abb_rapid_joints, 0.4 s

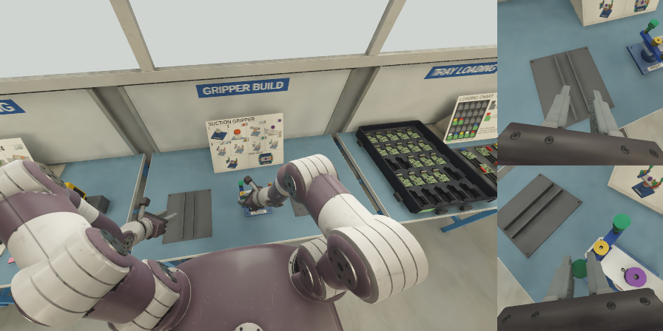R joints -9 -5 96 76 123 29 19, 390 -42 149, 40 48 -78, 77 -64 0, 23. L joints 42 13 54 119 -65 -44 172, 341 256 200, 58 -31 -75, -48 -88 -1, 32. Torso joints 911. Base. Camera 14 -10 899, 60 -9 -80, -15 -99 0
T_ROB_R: MoveAbsJ [-9.1,-5.4,95.5,75.7,122.7,29.4,19.2], vmax, fine, tool0;
T_ROB_R: g_MoveTo 23.0;
T_ROB_L: MoveAbsJ [42.3,12.6,53.9,118.9,-65.1,-43.6,171.9], vmax, fine, tool0;
T_ROB_L: g_MoveTo 32.2;
Set_torso [910.7];
Set_base [0.0,0.0,0.0];

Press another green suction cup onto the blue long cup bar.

T_ROB_R: MoveAbsJ [-9.2,-4.3,95.7,74.8,123.5,29.6,18.5], vmax, fine, tool0;
T_ROB_R: g_MoveTo 0.0;
T_ROB_L: MoveAbsJ [42.2,12.6,53.9,118.9,-65.0,-43.6,172.0], vmax, fine, tool0;
Set_base [-0.1,0.0,0.0];
